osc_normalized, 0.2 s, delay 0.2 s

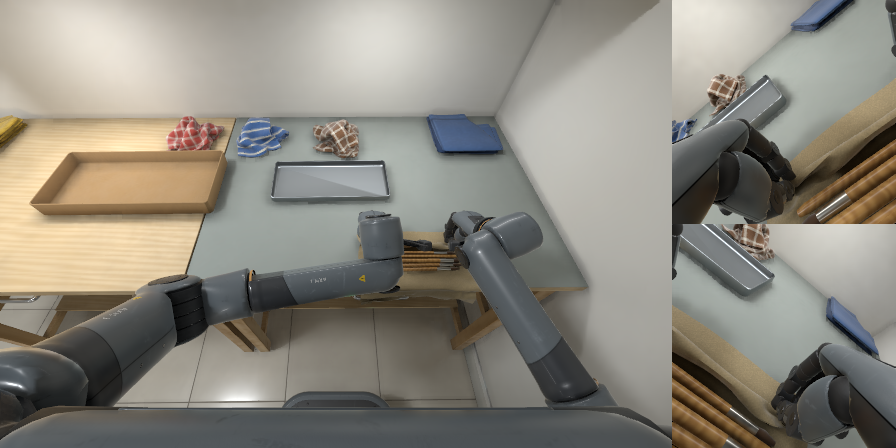R 503 -293 16, 1 0 -100, 100 0 1, 0, tips 18 53 118, 25 58 125, 6 49 121, -14 43 57. L 503 -97 17, 1 0 -100, -100 0 -1, 0, tips 18 -48 120, 25 -59 125, 6 -55 123, -14 -43 56. Base. Head 0 54. Camera 123 0 629, 58 0 -81, 0 -100 0

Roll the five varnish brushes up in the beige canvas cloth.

[0.029, 0.000, 0.013, 0.000, 0.000, 0.000, 1.00, 0.000, 0.000, 0.000, 0.000, -0.001, 0.006, 0.000, 0.000, 0.000, 0.000, 0.000, 0.000, 0.027, -0.004, 0.011, 0.000, 0.000, 0.000, 1.00, 0.000, -0.007, -0.004, 0.000, 0.000, 0.000, 0.000, 0.000, 0.000, 0.000, 0.000, 0.000, 0.000, 0.000, 0.000, 0.000, 0.000]
